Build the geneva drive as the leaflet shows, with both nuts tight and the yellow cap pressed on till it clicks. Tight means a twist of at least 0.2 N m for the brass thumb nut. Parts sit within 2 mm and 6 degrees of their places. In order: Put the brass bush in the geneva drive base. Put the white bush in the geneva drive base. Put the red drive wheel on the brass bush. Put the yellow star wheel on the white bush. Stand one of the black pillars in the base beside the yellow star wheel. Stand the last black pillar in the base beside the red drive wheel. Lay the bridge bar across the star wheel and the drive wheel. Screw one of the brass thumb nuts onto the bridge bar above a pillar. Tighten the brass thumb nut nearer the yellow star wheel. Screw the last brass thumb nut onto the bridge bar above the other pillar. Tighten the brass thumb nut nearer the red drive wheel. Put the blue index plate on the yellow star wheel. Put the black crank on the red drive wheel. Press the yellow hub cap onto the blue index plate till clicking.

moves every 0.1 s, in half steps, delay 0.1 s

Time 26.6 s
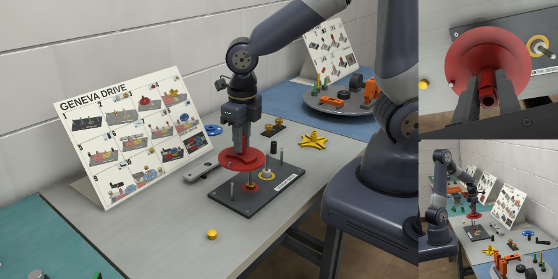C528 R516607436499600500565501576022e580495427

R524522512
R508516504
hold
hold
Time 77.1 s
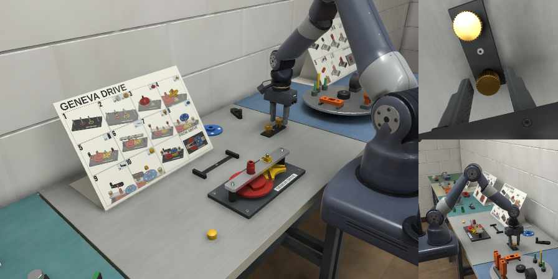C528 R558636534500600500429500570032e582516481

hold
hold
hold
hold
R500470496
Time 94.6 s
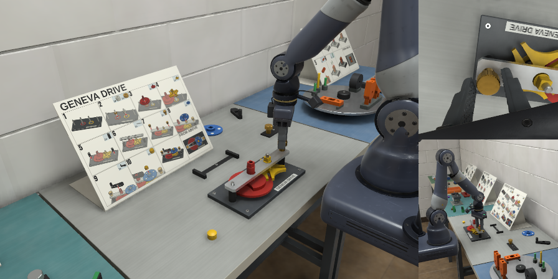C528 R547622465500600500471500404035e587494437

R502500500500404500500
R502500500500396500500
R500498500500396500500
R500498500500394500500
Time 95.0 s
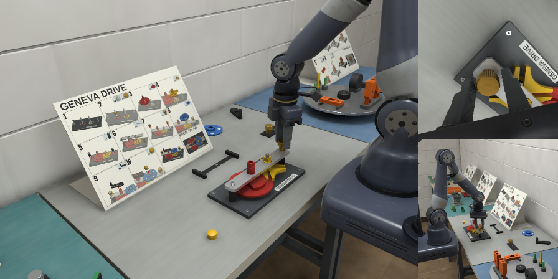C528 R547622465500600500536500407035e587494437

R500500502500394500500
R502500502500396500500
R502500500500394500500
R502500500500396500500
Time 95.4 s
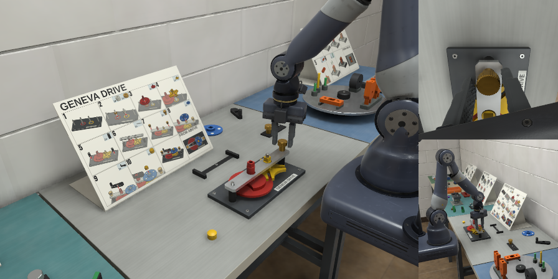C528 R547622465500600500596500471035e587494437

R500500500498394498500
R500498500498394498500
R502498500500394500500
R502500500500394500500
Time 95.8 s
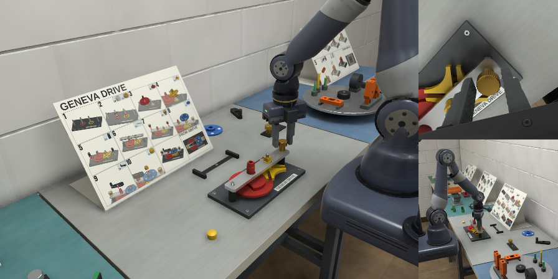C528 R547622465501600500592500540035e586494437

R502500500500396500500
R500500500500394500500
R502498500500396500500
R502500500500396500500
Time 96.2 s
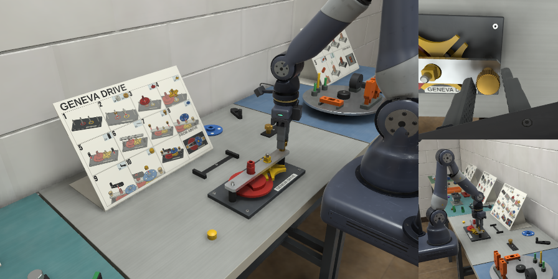C528 R547622465500600500525500597035e587494437

R502500500500396500500
R500500502500394500500
R500498502500396500500
R502498500500396498500
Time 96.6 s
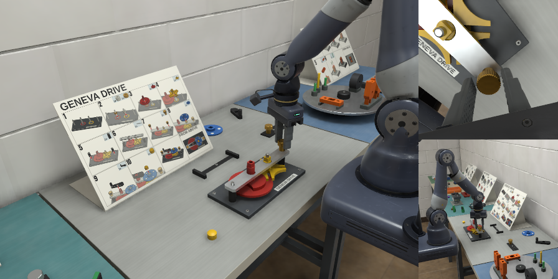C528 R547622465500600500456500590035e587494437

R502500500500396498500
R500500500500396500500
R500500500498396500500
R502500500500396500500
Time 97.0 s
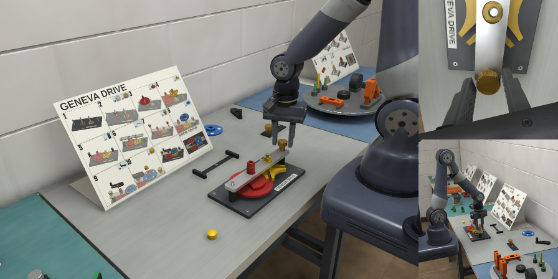C528 R547622465500600500405500532035e587494437

R502500500500394500500
R502498500500394500500
R500498502500410500500
R500500500500452500500
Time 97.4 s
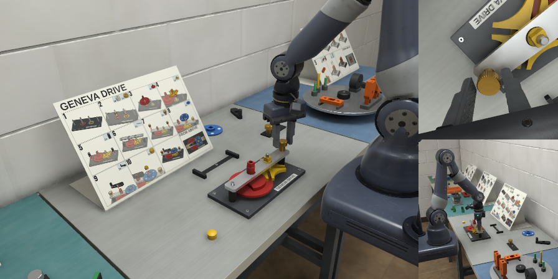C528 R547621465500600500415500447035e587494437

R502500500
hold
R502498500500502500466
R500500500
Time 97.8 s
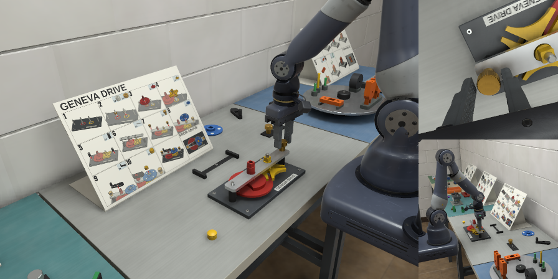C528 R547621465500600500423500436035e587494437

hold
hold
hold
hold
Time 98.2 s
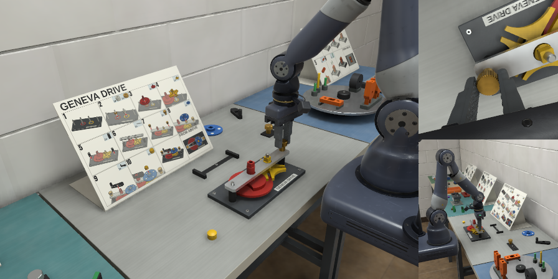C528 R547622465500600500423500437026e586494437

hold
hold
R502498500500544500500
R502498500500590500500
R502498500500608500500
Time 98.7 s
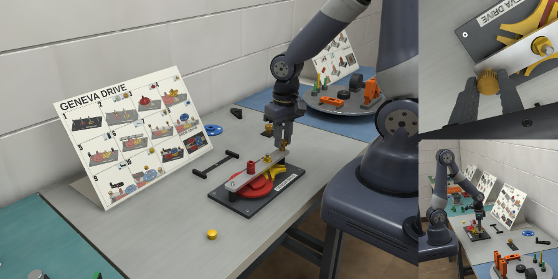C528 R547622465500600500410500456026e586494437

R502498500500608500500
R502498500500608500500
R502498500500608500500
R502498500502606500500
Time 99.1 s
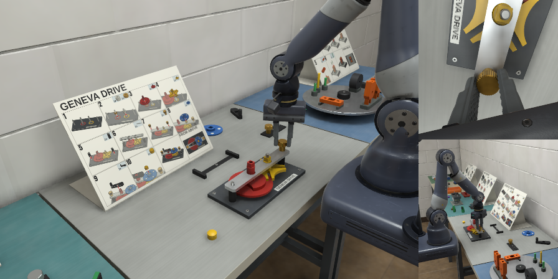C528 R547622465500600500411501546026e586494437

R502498500502606500500
R502498500500606500500
R502498500500608502500
R502498500502608502500
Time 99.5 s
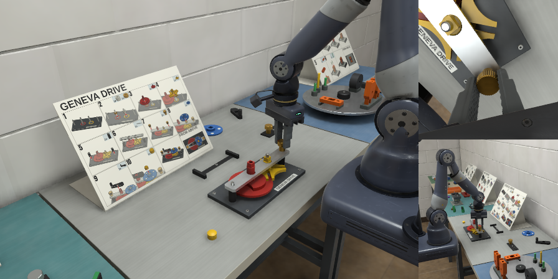C528 R547622465501600500462501592026e586494437

R502498500502610500500
R502498500502610500500
R502498500502606500500
R502498500502608500500
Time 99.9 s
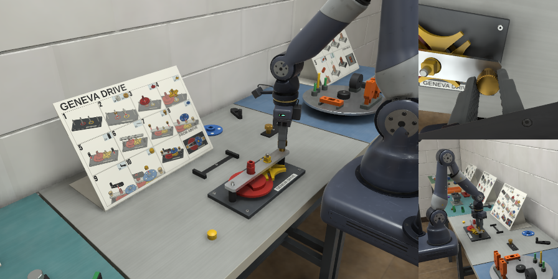C528 R547622465500600499551501586026e586494437

R502498500502610500500
R502498500502610500500
R502498500502608500500
R502498500500606500500
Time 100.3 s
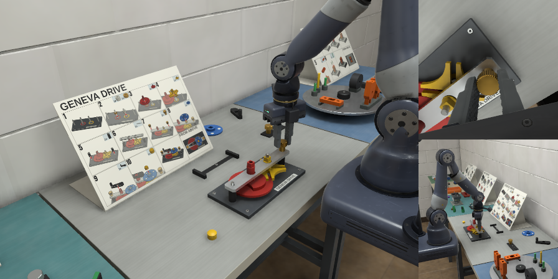C528 R547622465500600500595500530026e587494437

R502498500500608500500
R502498500500608500500
R502498500500608500500
R502496500500608500500
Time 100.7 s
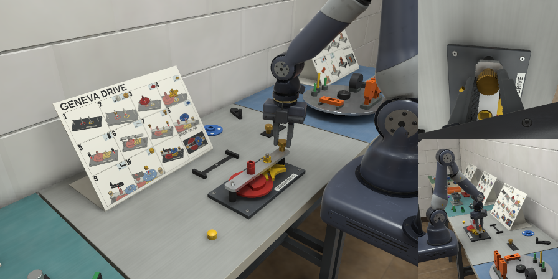C528 R547622465500600500587500451026e587494437

R502496500500608500500
R502496500500608500500
R502496500500608500500
R502496500500608500500
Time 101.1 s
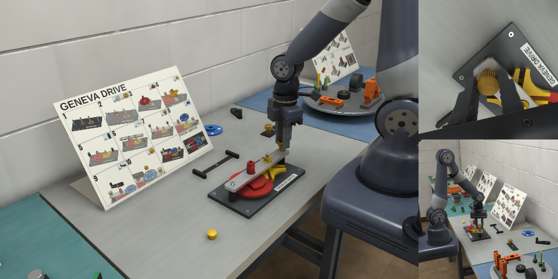C528 R547622465500600500523500403026e586494437

R502496500500598500500
R502496500500564500500
R502496500500522500500
hold
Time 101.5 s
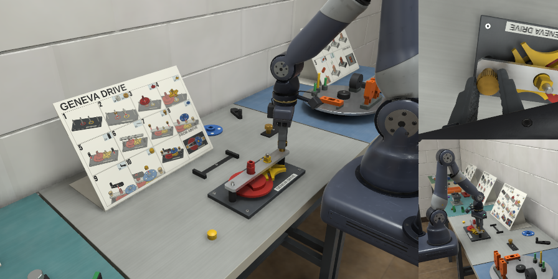C528 R547622465500600500466500406025e586494437

hold
hold
hold
R502494500
hold
hold
R502500500
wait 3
R502500500500500500510
R502500500500500500509
hold
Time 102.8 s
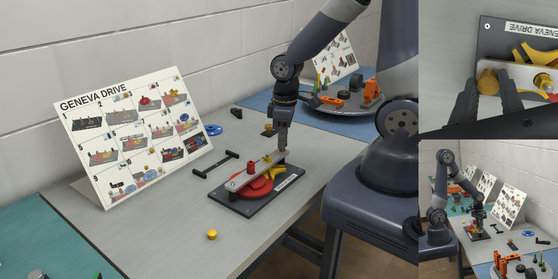C528 R547622465500600500466500406031e586494437

hold
R500498500500494500500
R500496500500480500500
R502496502500456500500
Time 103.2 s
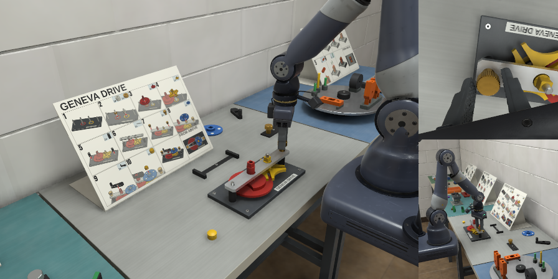C528 R547622465500600500470500405034e586494437

R502498502500424500500
R502500500500404500500
R500500500500396500500
R500500500500394500500
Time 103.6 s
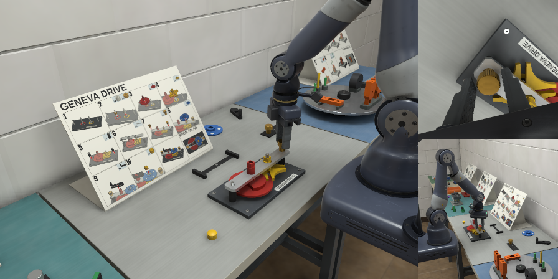C528 R547622465500600500528500404035e587494437

R502500500500394500500
R502498500498394500500
R502498500498398500500
R500500500500394500500
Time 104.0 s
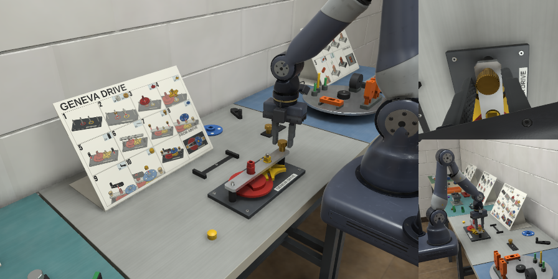C528 R547621465500600500589500454035e587494437

R500500500500396500500
R502500500500396500500
R502498502500394500500
R502498500500396500500
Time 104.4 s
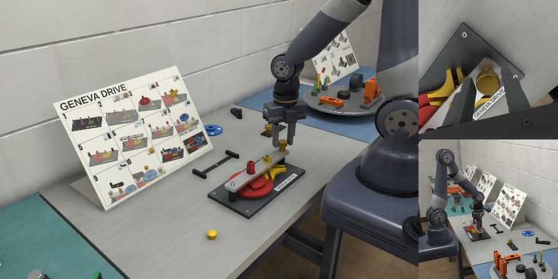C528 R547622465500600500595500532035e587494437

R500500500500396500500
R500500500500396500500
R502500500500396498500
R502500500500396498500
